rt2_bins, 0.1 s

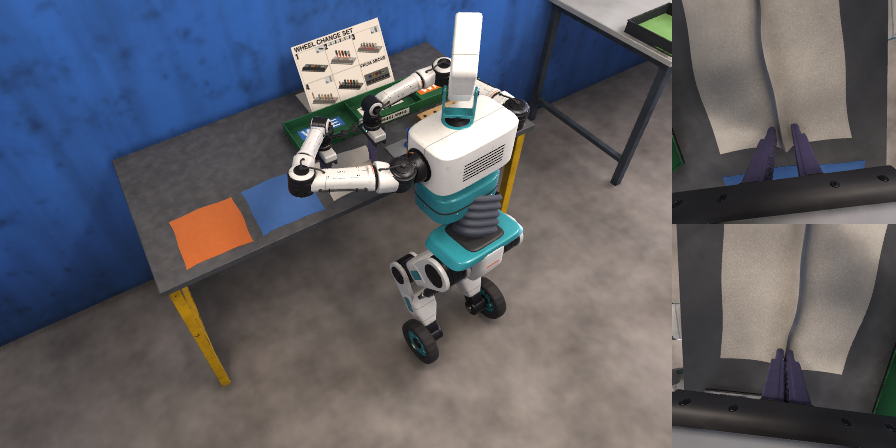R 391 114 834, 1 1 -100, 99 -11 1, 3. L 409 317 834, 0 0 -100, -99 11 0, 25. Base. Camera -910 978 2264, 58 -30 -76, -54 -84 -8

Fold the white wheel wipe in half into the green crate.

0 127 128 127 128 128 128 255 128 128 128 128 128 128 207 128 128 128
